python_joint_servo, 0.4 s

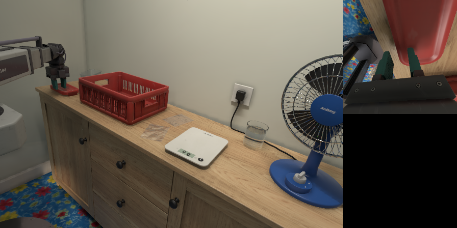R joints -33 67 67 0 -90 -51, 498 291 50, 0 0 -100, 100 -10 0, 33. Torso joints 503. Base. Camera -119 -761 427, 79 45 -40, 53 -84 10
arm.servo_j([-0.577, 0.067, 0.067, -0.001, -1.572, -0.894])
arm.gripper.move(0.033)
torso.move(0.503)
base.move(0.000, 0.000, 0.000)

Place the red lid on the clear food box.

torso.move(0.488)
